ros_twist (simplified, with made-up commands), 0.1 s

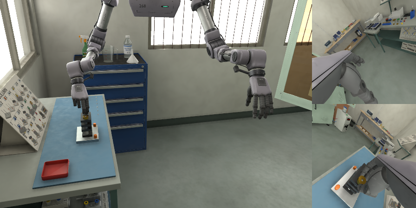R 376 -348 140, -1 0 -100, 92 40 -1, 18, tips 15 29 124, 22 64 125, 5 61 124, -12 41 58, -27 38 54. L 592 424 269, 0 0 -100, -100 0 0, 96, tips 15 12 123, 26 -105 124, 5 -106 125, -16 -106 122, -40 -102 103. Base. Camera 1528 0 703, -91 2 -41, 0 100 3

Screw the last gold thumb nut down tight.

right_twist: {linear: {x: -0.004, y: -0.002, z: 0.001}, angular: {x: 0.01, y: 0.01, z: -1.91}}
right_gripper: {position: 0.004}
right_thumb: {thumb_x: 0.005, thumb_y: -0.011, thumb_z: 0.011}
right_index: {index_x: 0.000, index_y: 0.009, index_z: 0.009}
right_middle: {middle_x: 0.000, middle_y: 0.000, middle_z: 0.000}
right_ring: {ring_x: 0.000, ring_y: 0.000, ring_z: 0.000}
right_little: {little_x: -0.001, little_y: 0.002, little_z: -0.012}
left_twist: {linear: {x: 0.000, y: 0.000, z: 0.000}, angular: {x: 0.00, y: 0.00, z: 0.00}}
left_gripper: {position: 0.096}
left_thumb: {thumb_x: 0.000, thumb_y: 0.000, thumb_z: 0.000}
left_index: {index_x: 0.000, index_y: 0.000, index_z: 0.000}
left_middle: {middle_x: 0.000, middle_y: 0.000, middle_z: 0.000}
left_ring: {ring_x: 0.000, ring_y: 0.000, ring_z: 0.000}
left_little: {little_x: 0.000, little_y: 0.000, little_z: 0.000}
cmd_vel: {linear: {x: 0.000, y: 0.000}, angular: {z: 0.00}}
